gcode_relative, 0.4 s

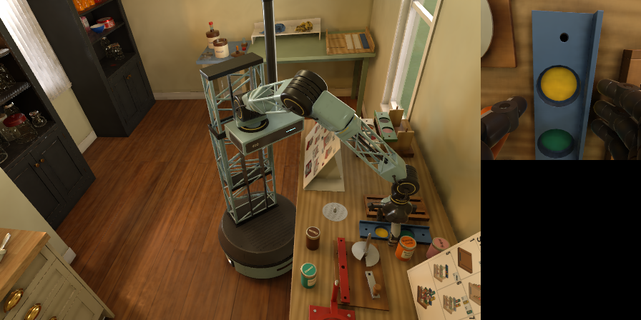R 767 201 27, 0 0 -100, -75 66 0, 88, tips 0 -57 176, 30 54 178, 0 54 178, -30 55 178. Base. Camera 1201 -566 1084, -71 29 -64, 47 87 -12

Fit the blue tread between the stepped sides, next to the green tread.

G91 G1 X0.4 Y0.8 Z-4.1 A0.0 B0.0 C0.0 S87.3
M100 (thumb) 0.0 2.8 0.0
M100 (index) 0.0 -1.6 0.0
M100 (middle) 0.0 -1.4 0.0
M100 (ring) 0.0 -2.1 -0.1
